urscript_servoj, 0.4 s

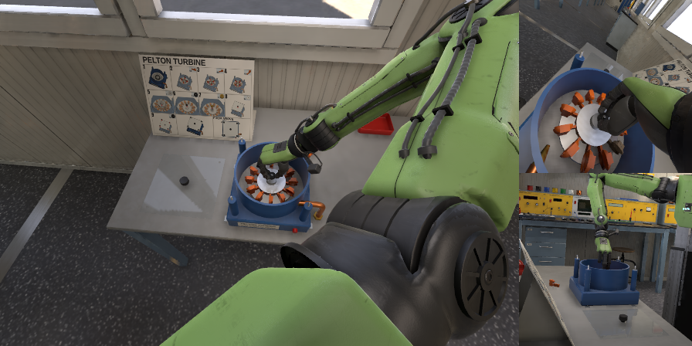R joints -52 109 122 -8 77, 372 -294 134, 0 0 -100, 77 64 0, 12, tips 15 32 124, 25 59 126, 6 61 125, -10 41 57. Torso joints 707. Base. Head -37 57. Camera 106 -42 709, 43 -33 -84, -61 -80 0
servoj([-0.9040, 1.8991, 2.1294, -0.1372, 1.3392])
rq_move(222)
set_thumb([0.015, 0.032, 0.124])
set_index([0.025, 0.059, 0.126])
set_middle([0.006, 0.061, 0.125])
set_ring([-0.010, 0.041, 0.057])
set_torso([0.707])
set_base([0.000, 0.000, 0.0000])
set_head([-0.6508, 1.0005])

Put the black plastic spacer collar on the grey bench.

servoj([-0.9024, 1.9000, 2.1301, -0.1379, 1.3407])
rq_move(255)
set_thumb([0.017, 0.045, 0.120])
set_index([0.023, 0.050, 0.123])
set_middle([0.006, 0.055, 0.122])
set_ring([-0.011, 0.043, 0.056])
set_torso([0.709])
set_base([0.000, 0.000, 0.0001])
